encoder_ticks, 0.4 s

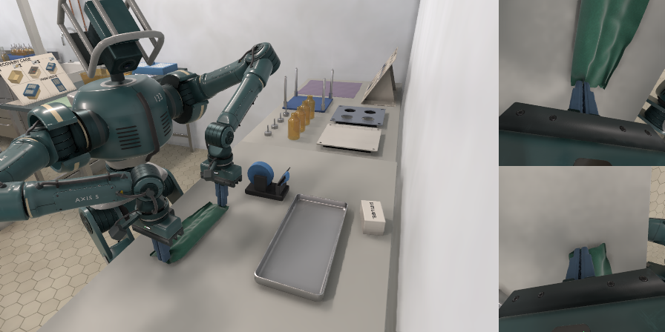R joints 96 51 -100 115 94 -83 -36, 398 -191 904, -5 3 -100, -98 -18 5, 2. L joints 117 21 -122 116 -72 59 3, 357 54 903, -3 -4 -100, -98 -17 4, 2. Torso joints 353. Base. Camera 933 -485 1440, -57 67 -48, 77 63 -5
3140,2623,906,3358,3122,1102,1636,2,3382,2284,658,3371,1230,2714,2081,2,353,0,0,2048

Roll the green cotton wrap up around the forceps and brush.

3151,2627,879,3398,3073,1123,1676,12,3390,2255,641,3386,1197,2705,2129,12,355,0,0,2048
